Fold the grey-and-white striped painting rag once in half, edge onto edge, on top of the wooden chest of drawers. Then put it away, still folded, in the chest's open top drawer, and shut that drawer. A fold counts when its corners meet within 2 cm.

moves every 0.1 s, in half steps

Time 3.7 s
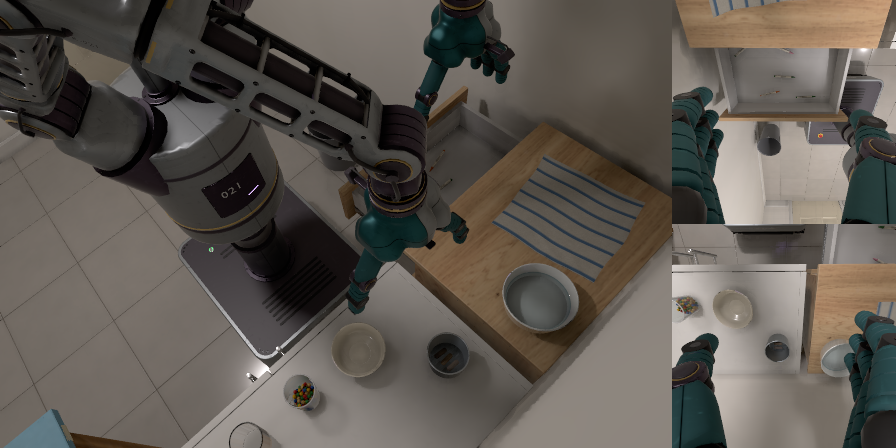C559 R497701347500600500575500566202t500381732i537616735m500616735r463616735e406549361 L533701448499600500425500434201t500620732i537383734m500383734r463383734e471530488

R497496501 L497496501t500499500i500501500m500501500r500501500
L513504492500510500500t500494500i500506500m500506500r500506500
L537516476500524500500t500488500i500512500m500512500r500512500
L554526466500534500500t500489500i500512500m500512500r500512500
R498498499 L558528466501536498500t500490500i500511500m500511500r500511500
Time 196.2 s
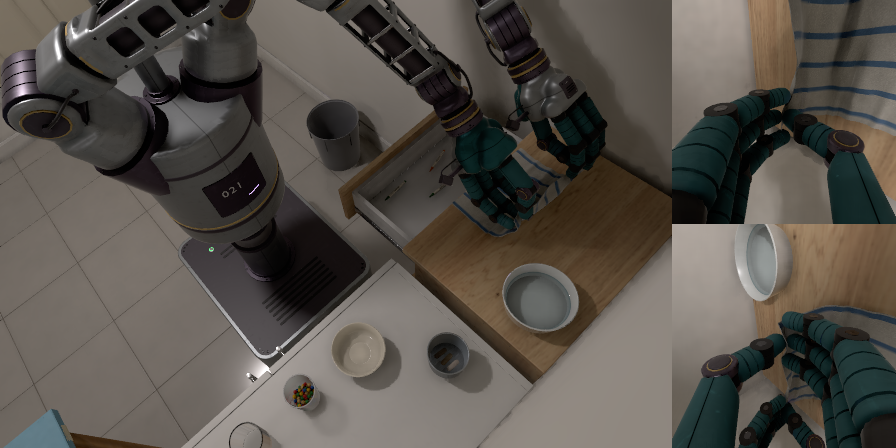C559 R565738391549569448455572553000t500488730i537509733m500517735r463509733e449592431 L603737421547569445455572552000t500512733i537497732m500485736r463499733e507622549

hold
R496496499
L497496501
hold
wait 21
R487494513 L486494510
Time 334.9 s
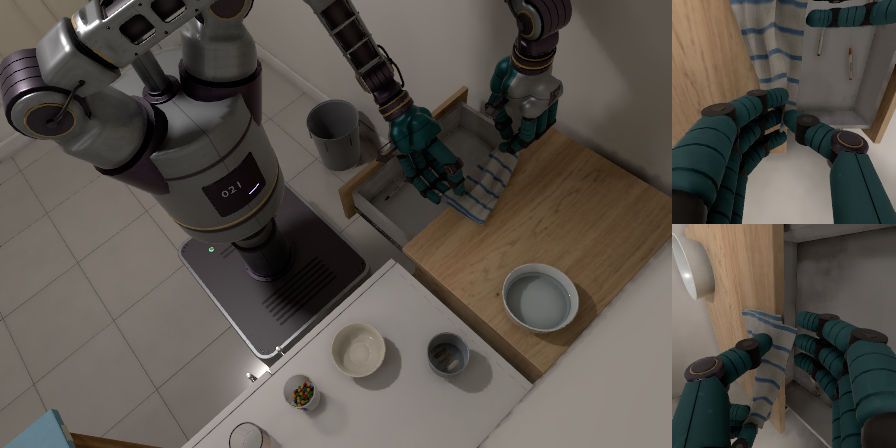C559 R531762426548569447454572552034t500467732i537530734m500530734r463530734e444599456 L571741447500600500435500576000t500514730i537494733m500486736r463493732e515600527

hold
hold
R499496497 L492498509t500490496i500502499m500510496r500501499
R501498496 L486502517
R503496492 L484506521
R504492493 L487510520r500501500
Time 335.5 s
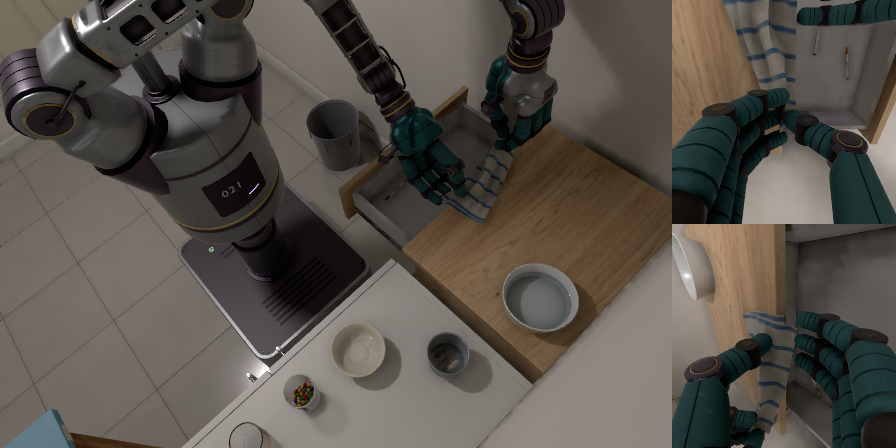C559 R532762424548569446454572552035t500467732i537530734m500530734r463530734e444599455 L569743451500600500435500576000t500513730i537496732m500485736r463494732e514599529

R503484495 L493514514
R499480497 L497518508
R497478498 L498520503
R497480501t500502500i500498500m500498500r500497500 L499520502m500511496e508530503
Rt500505500i500495500m500496500r500495500 L501520503
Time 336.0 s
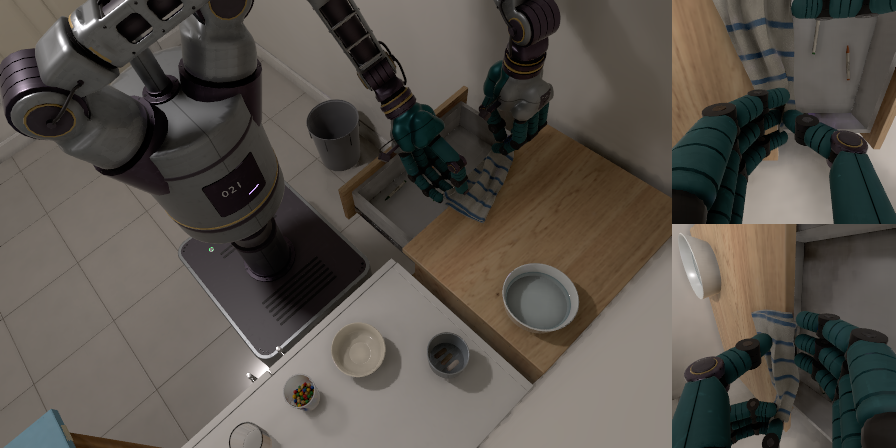C559 R532757424548570447454572552033t500468732i537529734m500529734r463529734e444596454 L569749453500600500435500576000t500513730i537496732m500485736r463495732e514603531

R496496502t500507500i500493500m500493500r500493500 L503520502
R493502503t500512500i500489500m500489500r500489500 L506518494
R492504504t500502500i500499500m500499500r500499500 L509514489
R491504506t500506498i500497499m500497499r500497499 L513508487
R493504507t500503500i500497500m500497500r500496500 L512506486
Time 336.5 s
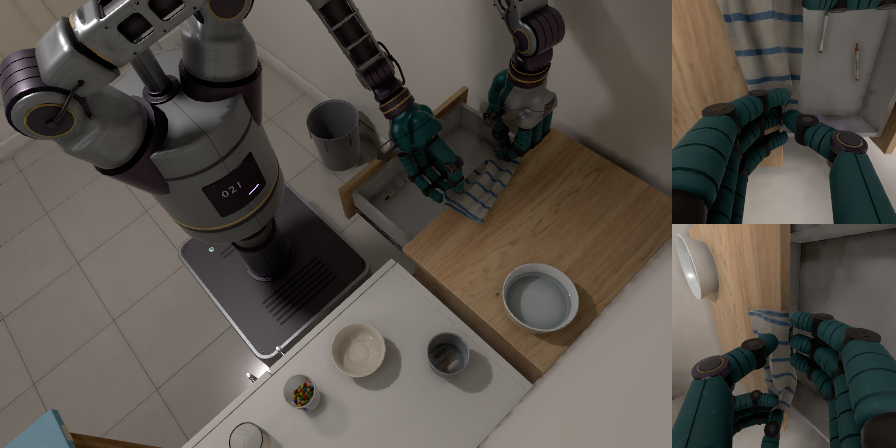C559 R531759425548570447454572552017t500477731i537522734m500522734r463521734e444597455 L572754451499600500435500576000t500513730i537496732m500485736r463495732e517608528

R493504507r500496500 L513506484
R494504506t500503501i500496501r500496501 L514506483
R495500504t500504500i500495500m500495500r500495500 L514504483
R494498501t500504500i500495500m500495500r500495500 L513502484
R494498501t500505500i500494500m500495500r500494500
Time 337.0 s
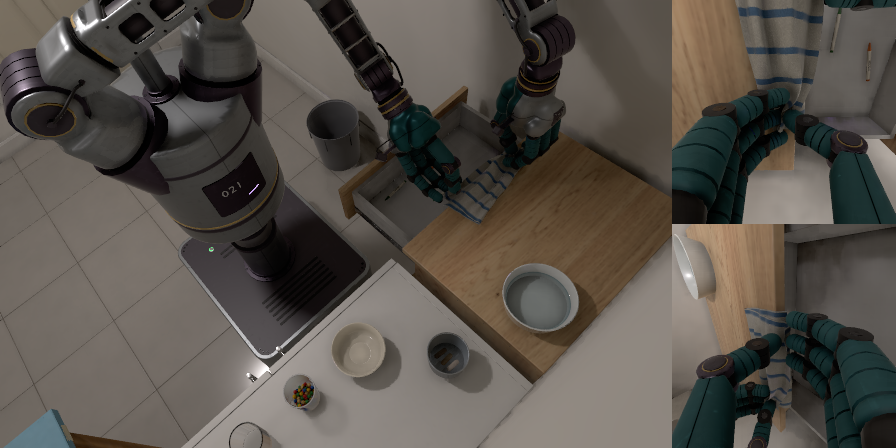C559 R530760426548569447454572552004t500482732i537515735m500515734r463514735e443598456 L576757446499600500435500576000t500513730i537496732m500485736r463495732e520612524

Rt500504500i500495500m500495500r500495500 L499496497
Rt500504500i500495500m500495500r500495500
Rt500504500i500494500m500495500r500494500
Rt500505500i500495500m500494500r500495500
Ri500496500
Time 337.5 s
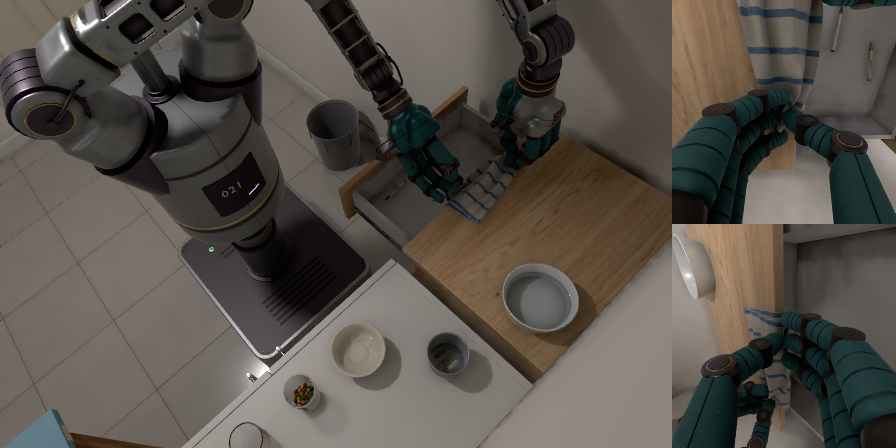C559 R530761426548570447454572552000t500485733i537507735m500511736r463506735e443598456 L576757446500600500435500576000t500513730i537496732m500485736r463495732e520612524

Rt500502499i500499499m500497498
Rt500507497i500496499m500493497r500496499
Rt500512495i500494498m500491496r500494498
Rt500515494i500493498m500489496r500493497
Rt500514494i500495498
hold
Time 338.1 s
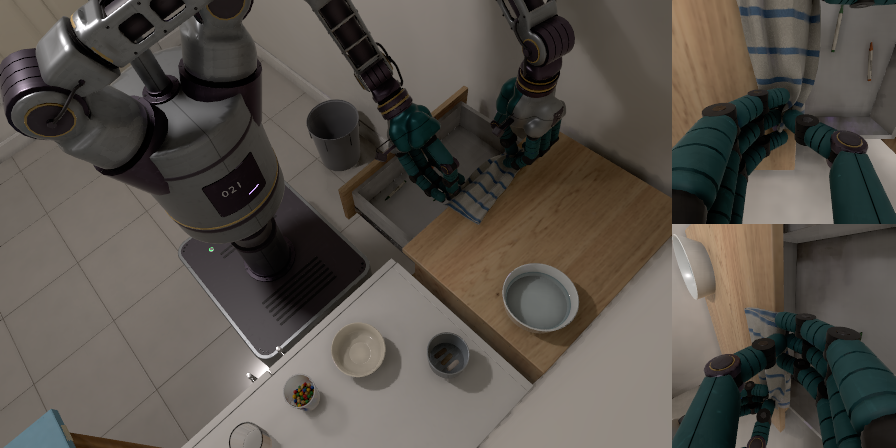C559 R530761426548570447454572552000t500491731i537499732m500513737r463499732e443598456 L576757446500600500435500576000t500513730i537496732m500485736r463495732e520612524

Rm500487495
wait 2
R496494502t500503498i500506501m500492496r500506501
R495492504t500501499r500507501
R494490506t500492501i500515502m500501497r500515502
R492492504t500485502i500518502m500509499r500518502
R492496504t500483501i500519501m500515499r500519501
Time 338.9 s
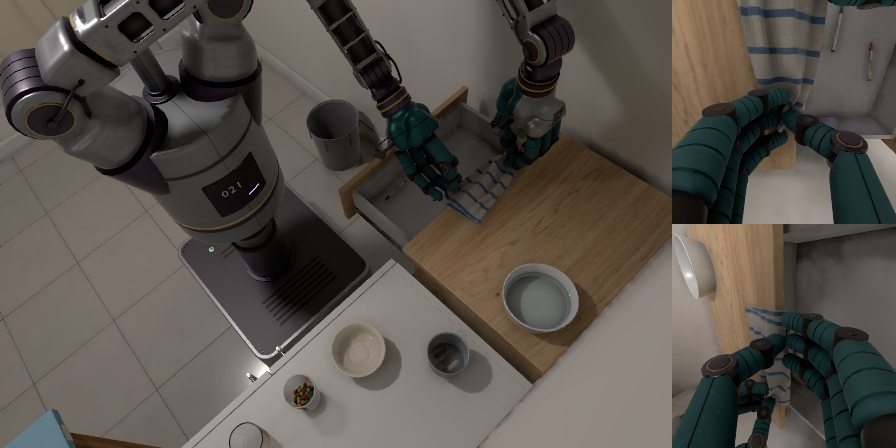C559 R530760427548570447454572552000t500488731i537509733m500514735r463509733e443597456 L576757446500600500435500576000t500513730i537496732m500485736r463495732e520612524

R492500504t500480501i500519501m500517500r500520501
Rt500485500i500515500m500512499r500515500
hold
Rm500503500r500504500
R497496501
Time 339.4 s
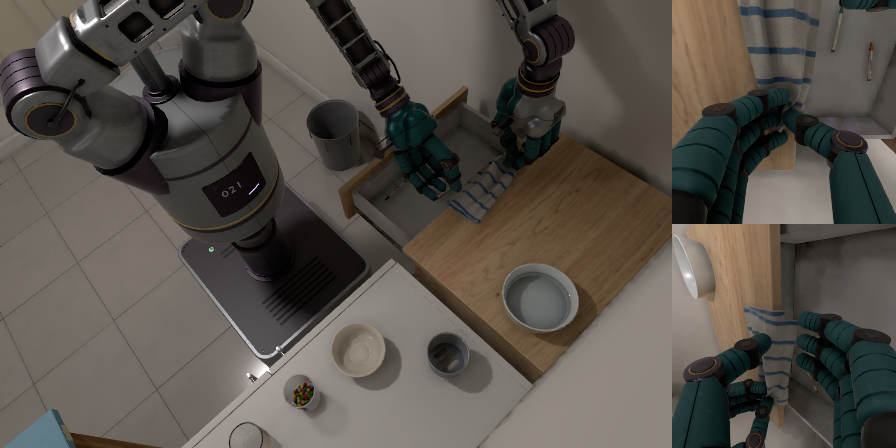C559 R529760428548570447454572552038t500465732i537532734m500532734r463532734e443597457 L576757446500600500435500576000t500513730i537496732m500485736r463495732e520612524

hold
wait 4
R502508494t500498500i500501500m500501500r500501500
R508520488t500493500i500507500m500507500r500507500
R514524483t500487500i500512500m500512500r500513500
R516518479t500483500i500516500m500517500r500517500
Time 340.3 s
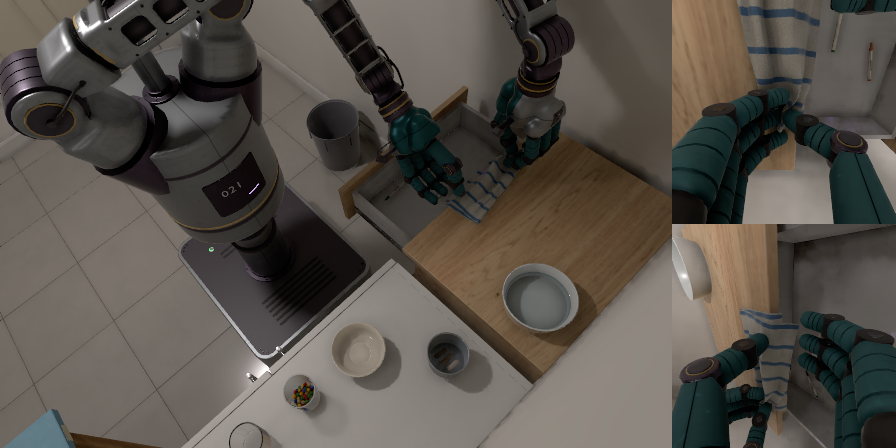C559 R531764426548570446454572552051t500459732i537539734m500538735r463538734e445602456 L576757446500600500435500576000t500513730i537496732m500485736r463495732e520612524

R518508476t500483500i500517500m500517500r500517500
R519502474t500488500
R519498474
R519494474
R515484481
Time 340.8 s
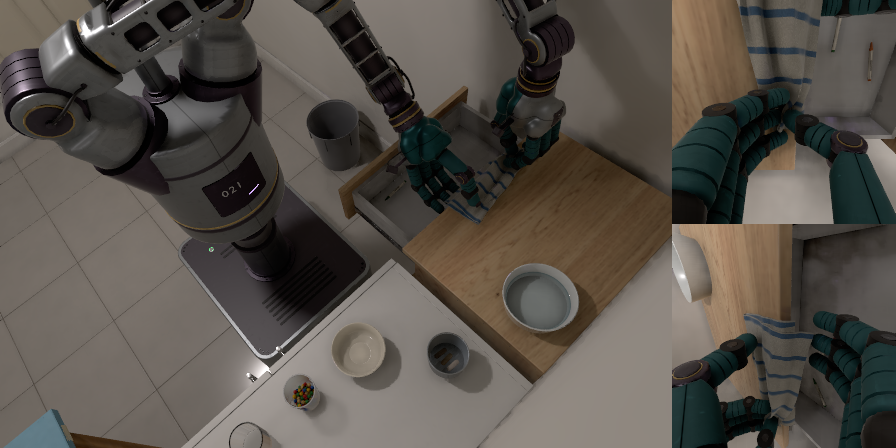C559 R537766419548570446454572552084t500443732i537555734m500555735r463555734e447604451 L576757446500600500435500576000t500513730i537496732m500485736r463495732e520612524

R508474488
R499466497
R493464503
R490464508
R486466510
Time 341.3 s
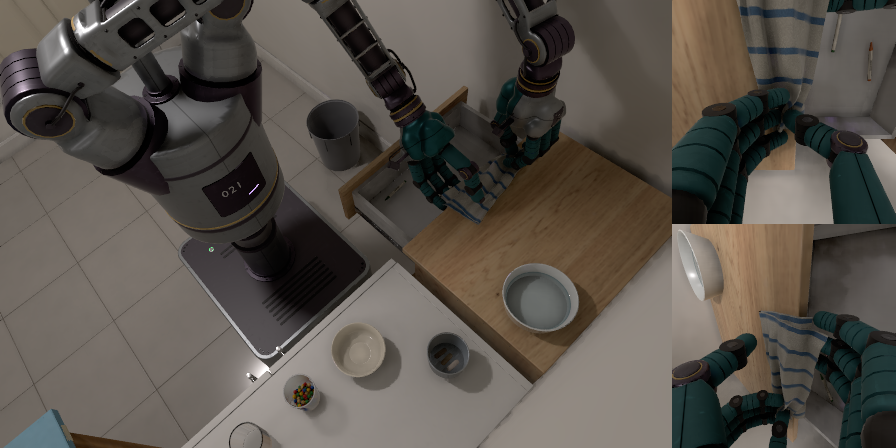C559 R537758418548570447454572552084t500443732i537555734m500555735r463555734e446597450 L576757446500600500435500576000t500513730i537496732m500485736r463495732e520612524

R487468513
R486472515t500503500i500498500m500497500r500498500
R489484510t500508500i500492500m500491500r500492500
R494496506t500512500i500488500m500488500r500488500
R492506504t500512500i500488500m500488500r500488500
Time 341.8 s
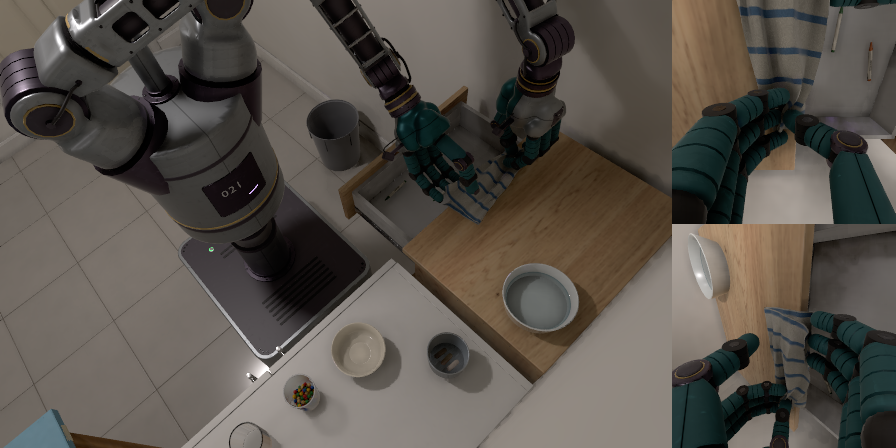C559 R535754421548570447454572552071t500448732i537549734m500548735r463549734e444593451 L576757446500600500435500576000t500513730i537496732m500485736r463495732e520612524

R490508508t500512500i500488500m500488500r500488500
R490508512t500512500i500488500m500488500r500489500
R489508510t500512500i500489500m500489500r500489500
R490508508t500504499i500499500m500498499r500499500
R491506506t500501500i500499500m500498500r500499500
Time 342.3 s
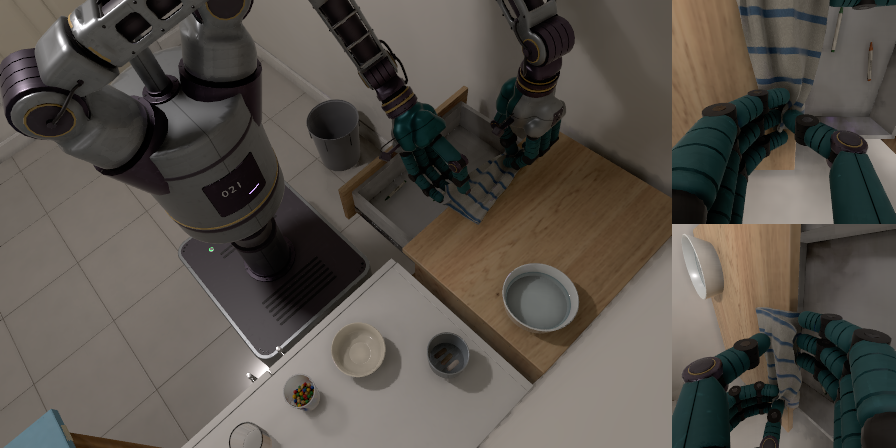C559 R533757423548569447454572552039t500465732i537533734m500532735r463533734e444595454 L576757446500600500435500576000t500513730i537496732m500485736r463495732e520612524

R492502504t500501500m500499500
R494500501t500506499i500496500m500496500r500496500
Rt500502500i500498500m500498500r500498500
Rt500501500r500499500
Rt500506498i500497499m500496499r500497499
R497496501t500501500i500499500m500499500r500500501
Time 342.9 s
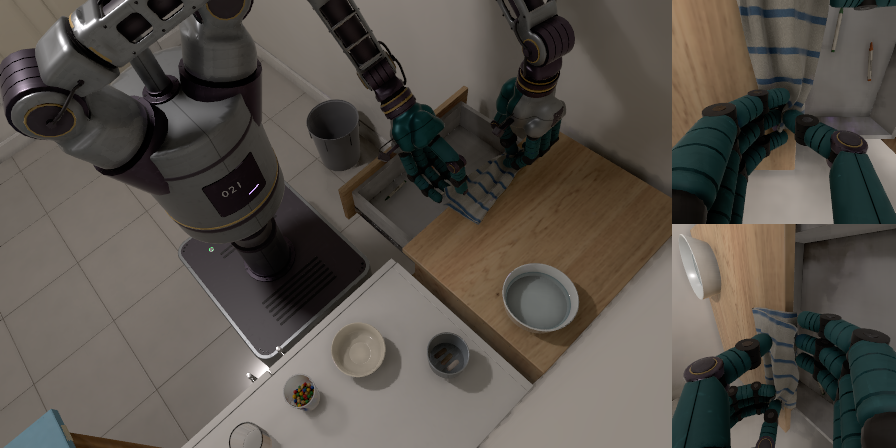C559 R532758424548569447454572552034t500468731i537532734m500530734r463532734e443596454 L576757446500600500435500576000t500513730i537496732m500485736r463495732e520612524

Rt500504499i500498500m500498500r500498500
Rt500497502i500500501m500502501
Rt500498501m500500501r500499500
Rt500503501i500496500m500495500r500495500
Ri500495500
R498498499t500505500i500495500m500494500r500495500
Rt500504500i500495500m500497500r500495500
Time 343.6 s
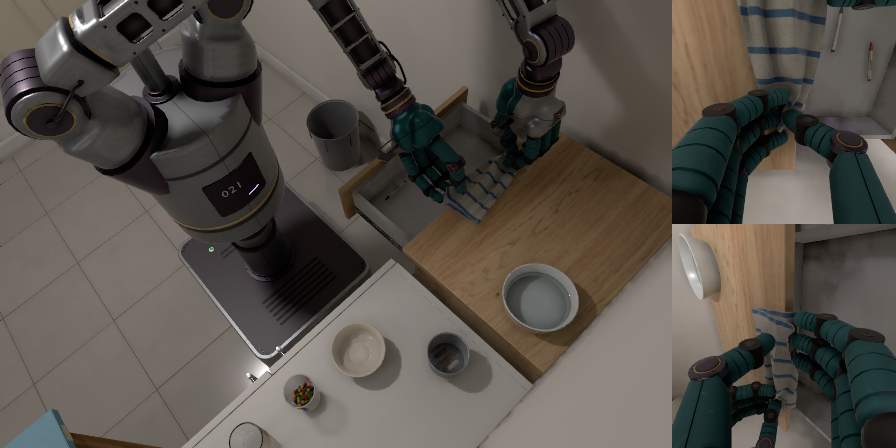C559 R532758424548570447454572552024t500472732i537526735m500524735r463526734e444596454 L576757446500600500435500576000t500513730i537496732m500485736r463495732e520612524

Ri500499500r500499500
Rt500507498i500497499m500496499r500497499
R496498502t500504500i500495500m500494500r500495500
R494502506t500504500r500496500
R491504506t500503501i500496500m500495500r500496500
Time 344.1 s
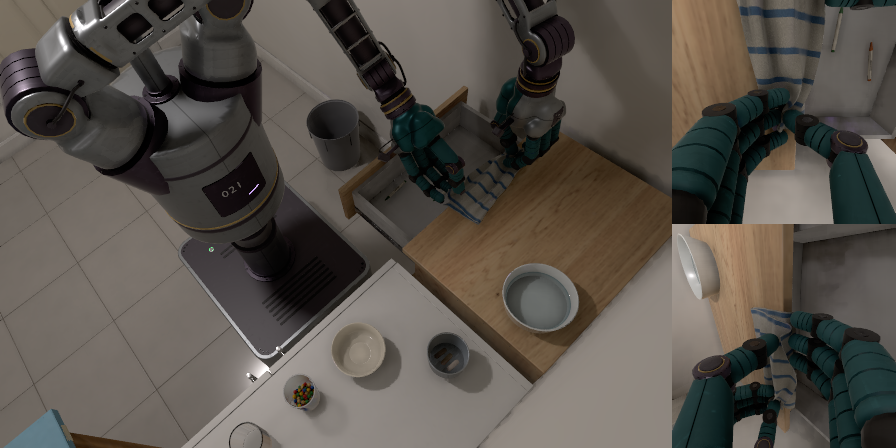C559 R532759425548570447454572552012t500478731i537521735m500518735r463521734e444597455 L576757446500600500435500576000t500513730i537496732m500485736r463495732e520612524

R491504506t500504501i500495500m500495500r500496500
R491504506t500504500i500495500m500495500r500496500
R493504507t500505500i500495500m500495500r500496500
R494502506t500505500i500495500m500495500r500496500
R495500504t500505500i500495500m500495500r500496500
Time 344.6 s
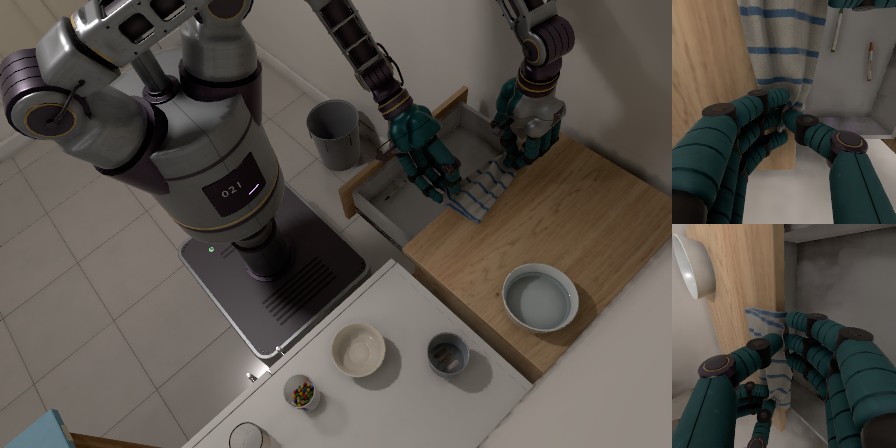C559 R530761426548569447454572552001t500483732i537514735m500512735r463515734e443598456 L576757446500600500435500576000t500513730i537496732m500485736r463495732e520612524

Rt500505500i500495500m500494499r500496500
Rt500506499i500495500m500493499r500496500
Rt500502499i500495500m500497499r500496500
Ri500495500r500496500
Rm500497498r500495500
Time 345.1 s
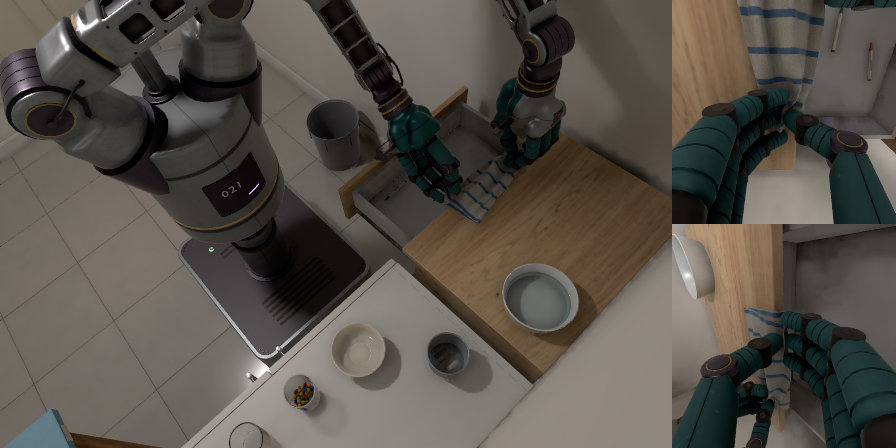C559 R530761426548570447454572552001t500483733i537507735m500512736r463510734e443598456 L576757446500600500435500576000t500513730i537496732m500485736r463495732e520612524

Rr500495500
Rt500506498m500494498r500500499
Rt500511496i500497498m500491497r500499498
Rt500516494i500494497m500489496r500497498
Rt500515493
Rr500497499
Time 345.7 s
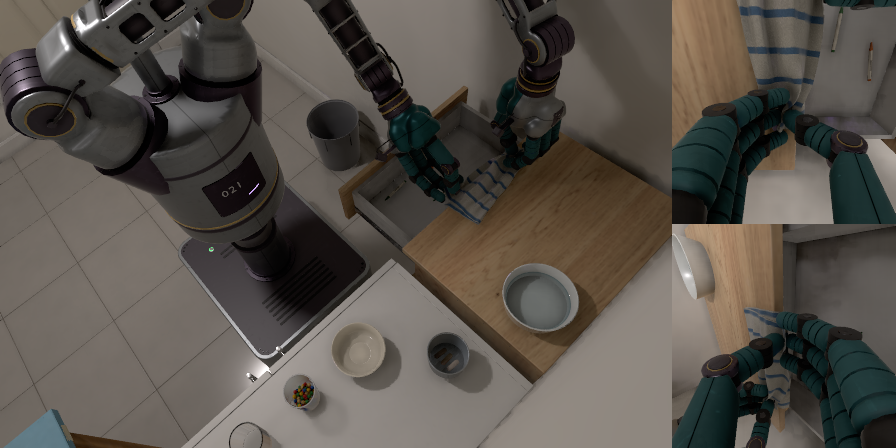C559 R530761426548570447454572552000t500486732i537501733m500513736r463505733e443598456 L576757446500600500435500576000t500513730i537496732m500485736r463495732e520612524

Rm500487495
hold
Rt500513494
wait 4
R498484499 L497486501
R499470497 L496476502
R499458497 L495466504
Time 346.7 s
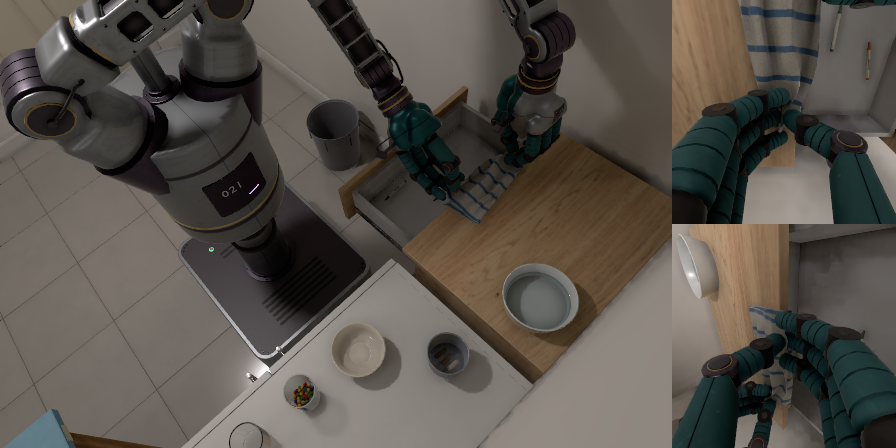C559 R531757426548569447454572552000t500487731i537499732m500514737r463503732e443596456 L576754447500600500435500576000t500513730i537496732m500485736r463495732e519610524

R498452496 L493462503
R499444497 L493458503
R502438497 L492454504e492486509
R499436497501500503500 L492452509
R497436498502500504500 L491452511
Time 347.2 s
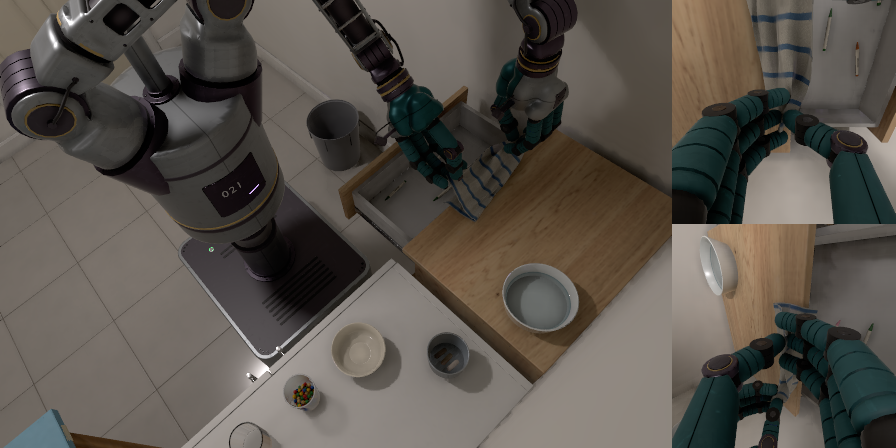C559 R531744425548570448453571552000t500487731i537499732m500514737r463503732e439584452 L575744448501600500435501576000t500513730i537496732m500485736r463495732e516603527

R497434498503502502500 L490452508
R497436498503502502500 L489454510
R497436501 L488454511
R496436499501502503500 L490452512
R493436503502502504500 L486452515
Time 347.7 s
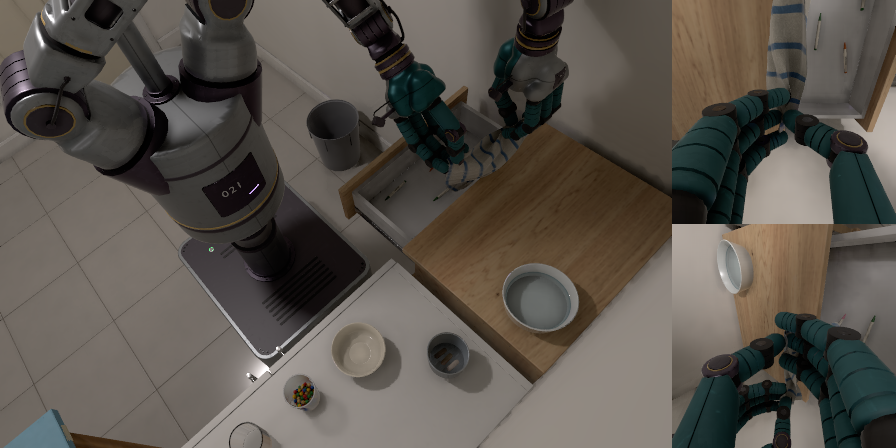C559 R530725425546573450452568555000t500488731i537499732m500515737r463503732e434569444 L573731451501600500435501576000t500513730i537496732m500485736r463495732e511594530

R494436506504502505500 L485452516
R492442504 L482456517
R492450504502500504500 L485460516
R491460506503500502500 L486468515
R495466504502502501500 L489474510
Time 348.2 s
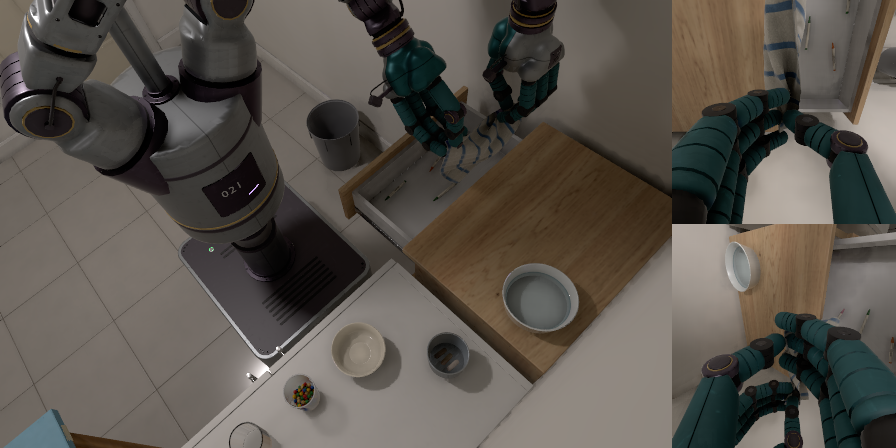C559 R529713427544576452450565557000t500488731i537499732m500515737r463503732e428559436 L569722455501600500435501576000t500513730i537496732m500485736r463495732e505585533

R496480502 L494484506
hold
R498498499500500500500
hold
R496496499
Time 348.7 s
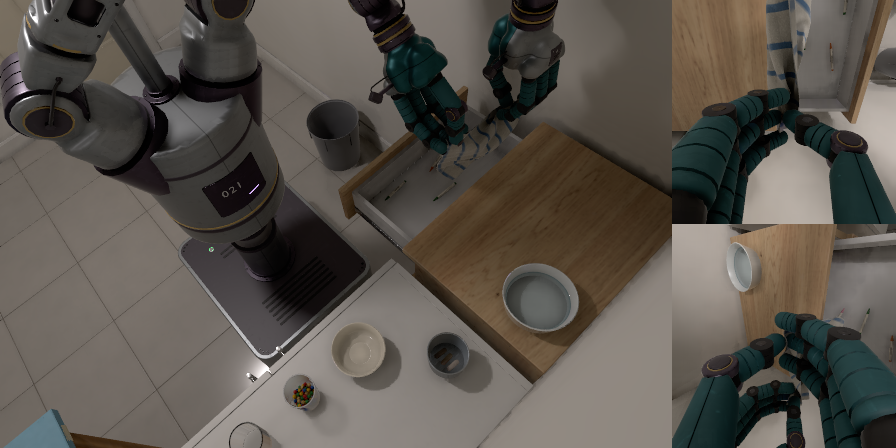C559 R529711427544576452450565557000t500488731i537499732m500515737r463503732e428558435 L569720455500600500435500576000t500513730i537496732m500485736r463495732e505584533

hold
hold
hold
hold
hold
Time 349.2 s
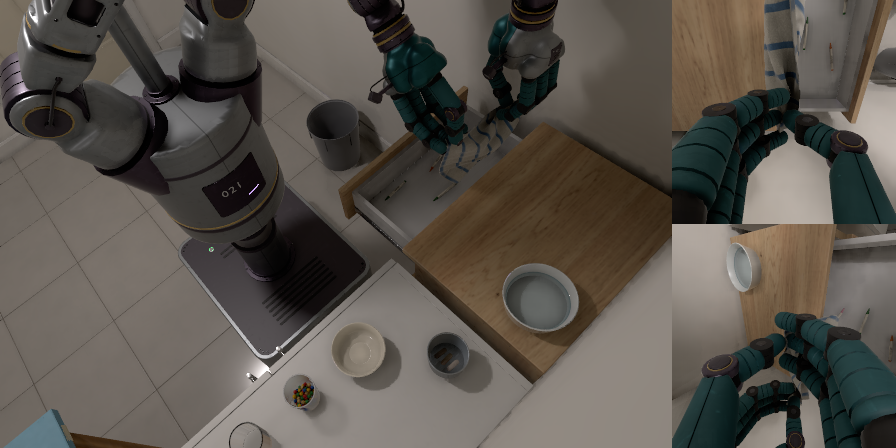C559 R529711427544576452450565557000t500488731i537499732m500515737r463503732e427558435 L569720455500600500435500576000t500513730i537496732m500485736r463495732e505584533

hold
hold
hold
hold
hold
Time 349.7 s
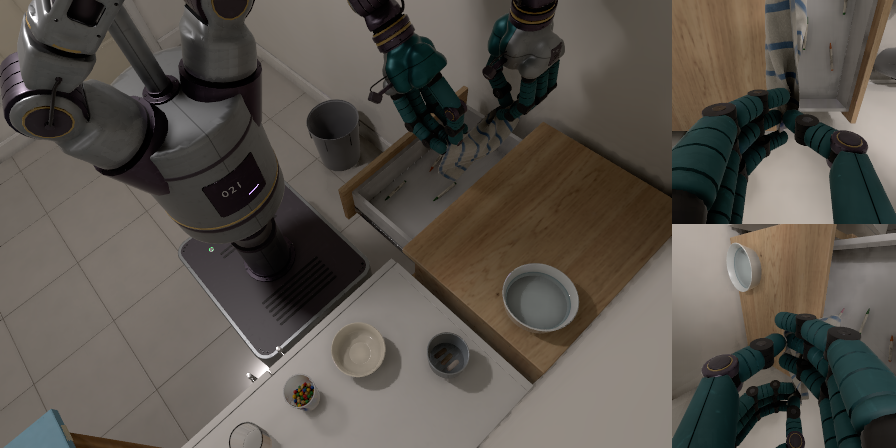C559 R529711427544576452450565557000t500488731i537499732m500515737r463503732e427558435 L569720455500600500435500576000t500513730i537496732m500485736r463495732e505584533

hold
hold
hold
hold
hold
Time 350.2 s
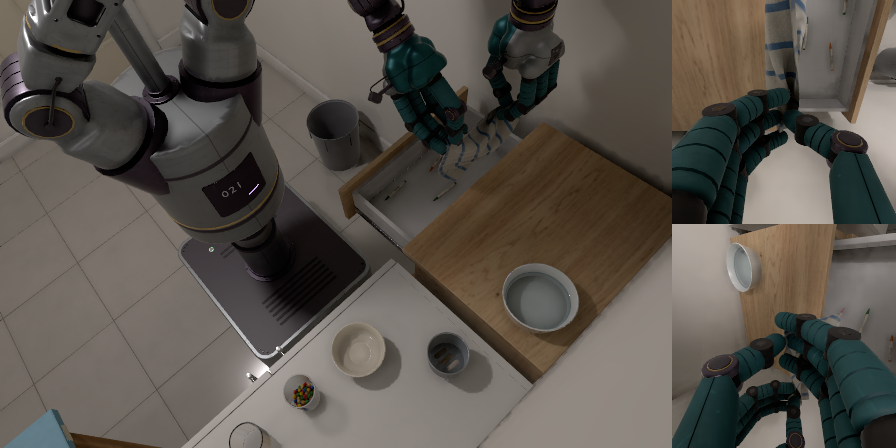C559 R529711427544576452450565557000t500488731i537499732m500515737r463503732e427558435 L569720455500600500435500576000t500513730i537496732m500485736r463495732e505584533

hold
hold
hold
hold
hold
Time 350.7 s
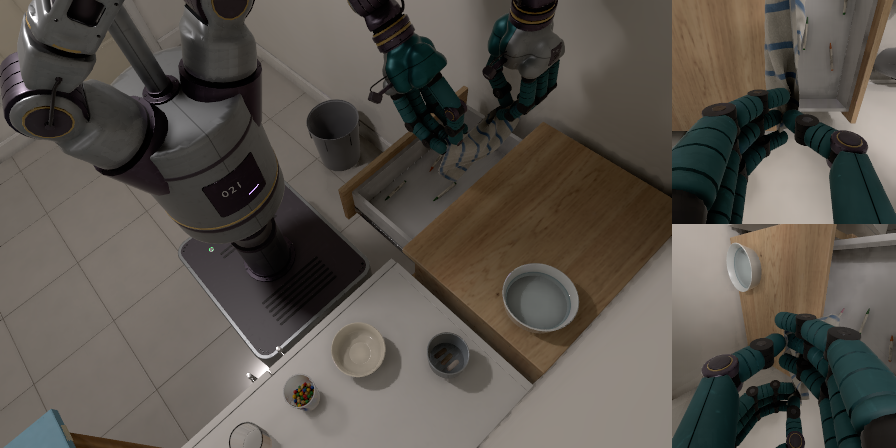C559 R529711427544576452450565557000t500488731i537499732m500515737r463503732e427558435 L569720455500600500435500576000t500513730i537496732m500485736r463495732e505584533

hold
hold
hold
hold
hold
hold
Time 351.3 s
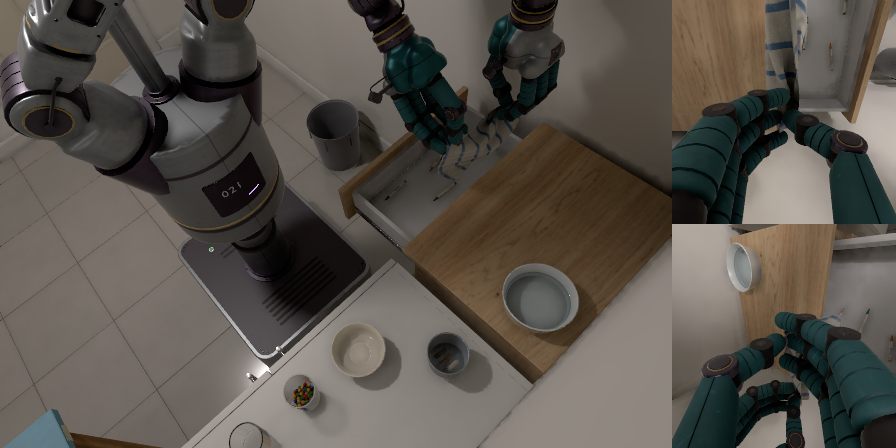C559 R529711427544576452450565557000t500488731i537499732m500515737r463503732e427558435 L569720455500600500435500576000t500513730i537496732m500485736r463495732e505584533

hold
hold
hold
hold
hold
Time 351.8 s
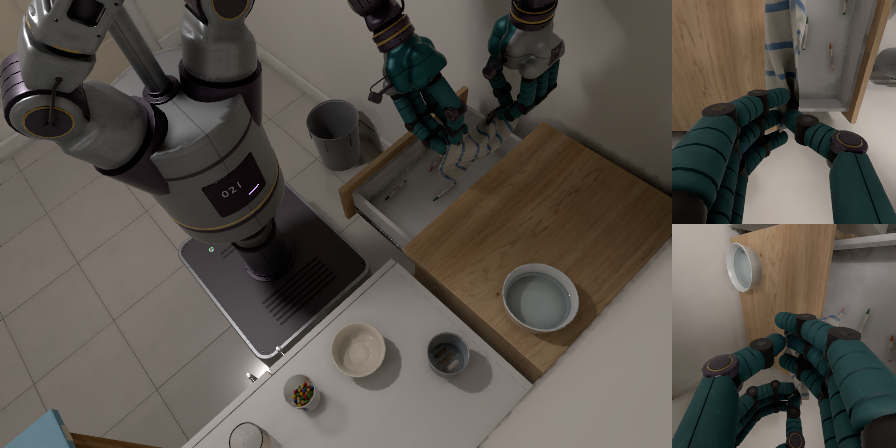C559 R529711427544576452450565557000t500488731i537499732m500515737r463503732e427558435 L569720455500600500435500576000t500513730i537496732m500485736r463495732e505584533

hold
hold
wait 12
R499510490498500499500 L497506493e512522500
R502522479497500498500 L497518486
R505532470496500495500 L499530480
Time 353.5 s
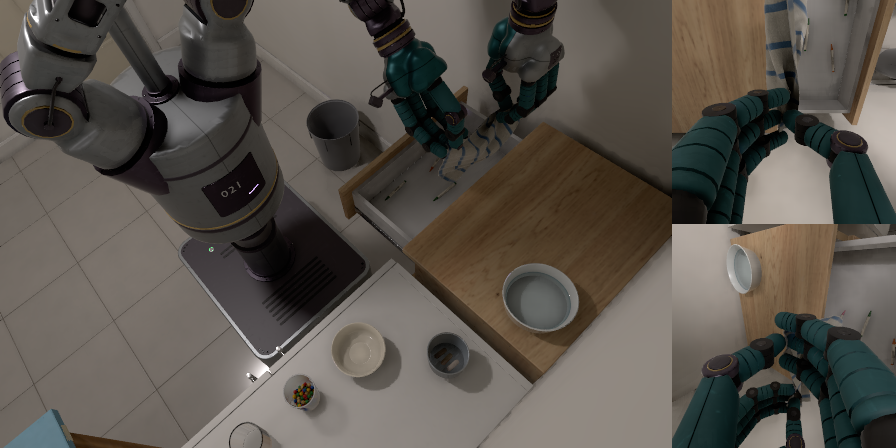C559 R529713426544576451450565557000t500488731i537499732m500515737r463503732e429560436 L568721454500600500435500576000t500513730i537496732m500485736r463495732e506586533

R510532463494500494500 L500532474
R516530458496500495500 L506526466
R525522452496500495500 L511518462
R527518448497498498500 L515512459
R530514448497498498500 L516510461
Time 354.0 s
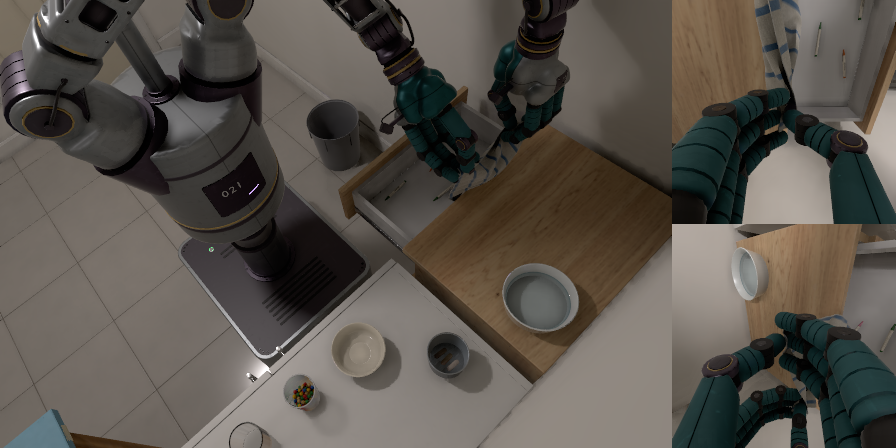C559 R535722415546572448453569554000t500488731i537499732m500515737r463503732e434567437 L571729446499600500435500576000t500513730i537496732m500485736r463495732e513594526

R531512449498500496500 L517510459
R531514449498500496500 L517510459
R531518449498498496500 L515512462
R531524453 L514512468
R531528456 L511512472
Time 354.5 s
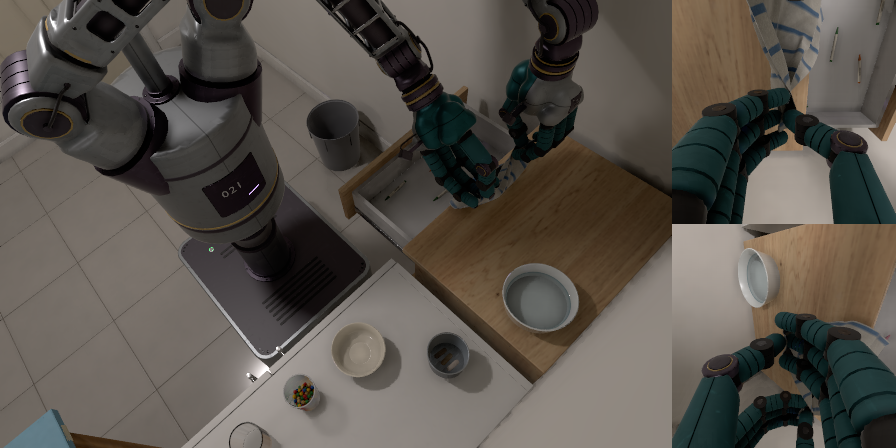C559 R545728399547570447454571552000t500488731i537499732m500515737r463503732e440575432 L577734434499600500435499576000t500513730i537496732m500485736r463495732e520600518

R530532458 L512512474
R527530463 L510512478
R522526467 L509510479
R518520473 L505506484
R514514478 L503504488
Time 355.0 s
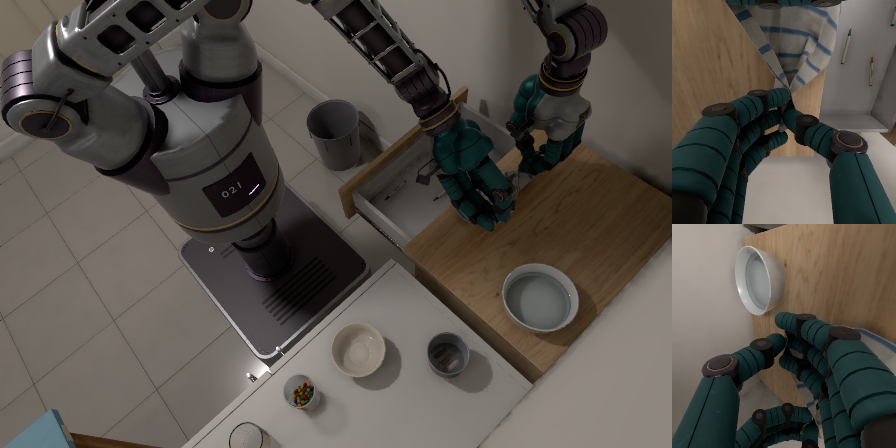C559 R552736390547570446454571552000t500488731i537499732m500515737r463503732e446584427 L580738429499600500435499576000t500513730i537496732m500485736r463495732e523605512

R508506488 L500500493
hold
hold
hold
hold
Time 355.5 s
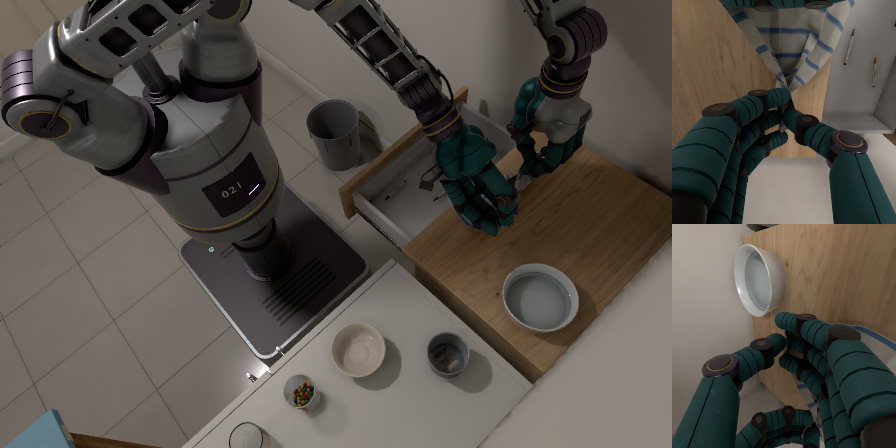C559 R554738388548570447454572552000t500488731i537499732m500515737r463503732e447586426 L580739427500600500435500576000t500513730i537496732m500485736r463495732e523605512

hold
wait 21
R498498499 L498496499
R503506495 L501498498
R509516489 L505498496
R514526485 L508498496
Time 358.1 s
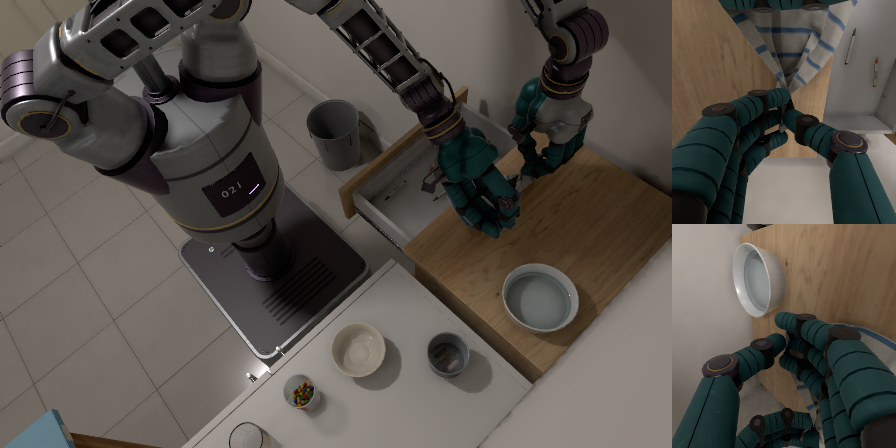C559 R555740387548570447454572552000t500488731i537499732m500515737r463503732e448588426 L581739427500600500435500576000t500513730i537496732m500485736r463495732e524606511

R517532485 L508500496
R512538489 L507500497
R506538494499500497500 L505500496
R500534500 L504500498
R499528502 L501500498
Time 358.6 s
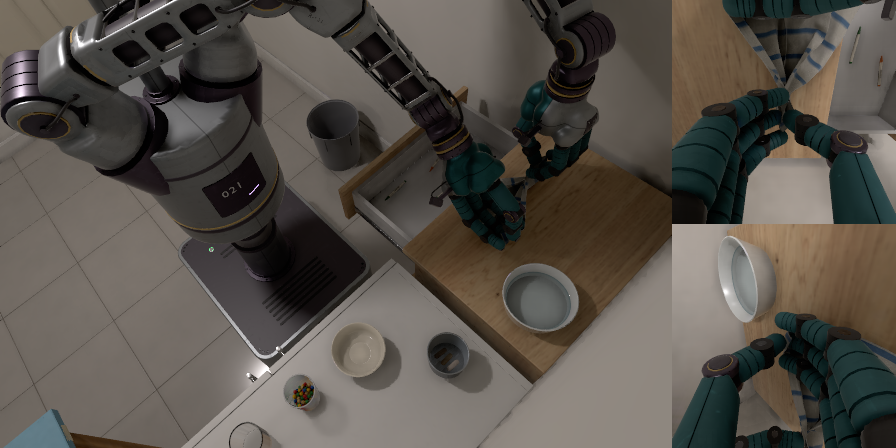C559 R559750384548570446454572552000t500488731i537499732m500515737r463503732e452599425 L584741426500600500435500576000t500513730i537495732m500485736r463495732e525608509

R499512502t500504497i500507501m500492496r500506501
R496502499t500491500i500519502m500504497r500517502
Rt500482501i500524502m500511497r500520502
Rt500481502i500519502m500513498r500521502
Ri500513501m500510500
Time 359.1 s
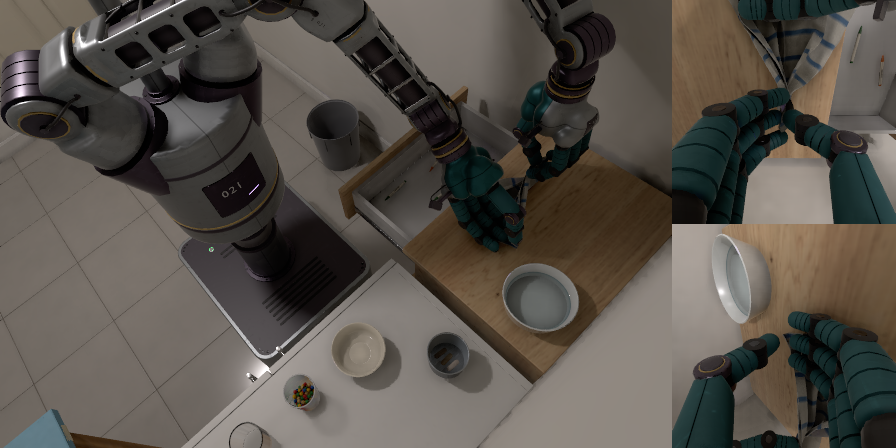C559 R559754384548569446454572552014t500478731i537518734m500521734r463519734e452601426 L584741426500600500435500576000t500513730i537496732m500485736r463495732e525608509

Rt500494501r500506501
Rt500498500
R496494502t500498499i500504500m500503500r500502500
R491480506t500495500i500506500m500505500r500505500
R483462511
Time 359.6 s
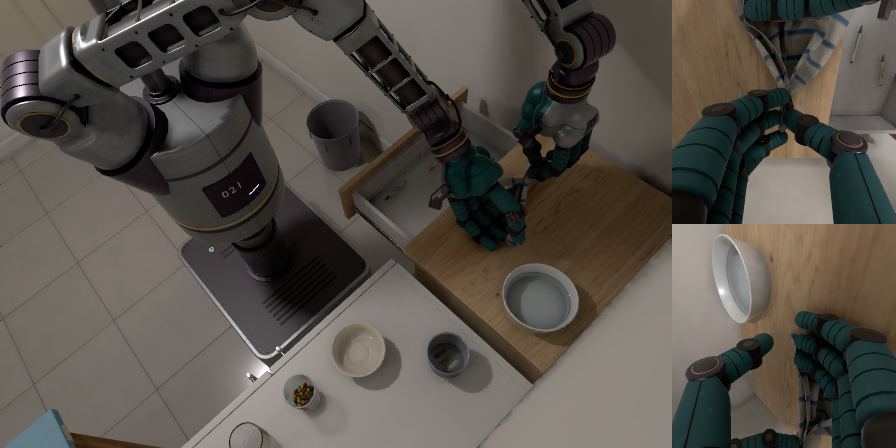C559 R558752385548569447454572552033t500468732i537530734m500530734r463530735e452599426 L584741426500600500435500576000t500513730i537496732m500485736r463495732e525608509

R472444520r500503500 L497494501
R461436530
R453446543t500499500
R445462555t500497500i500502500m500503500r500502500
R439476563t500495500i500505500m500506500r500505500
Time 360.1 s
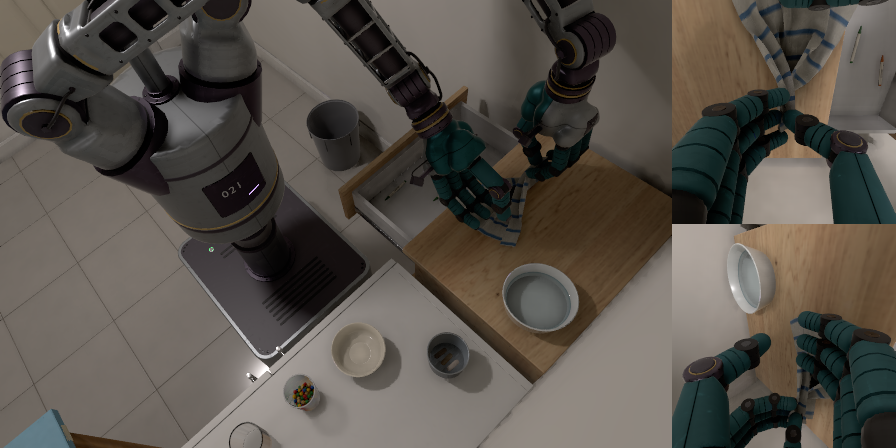C559 R550740393549569448454572552039t500465732i537533734m500532734r463533735e445584432 L584741426500600500435500576000t500513730i537496732m500485736r463495732e525608509

R440484566
R442498570
R447510570
R448520571
R451526571t500497500i500502500m500502500r500502500
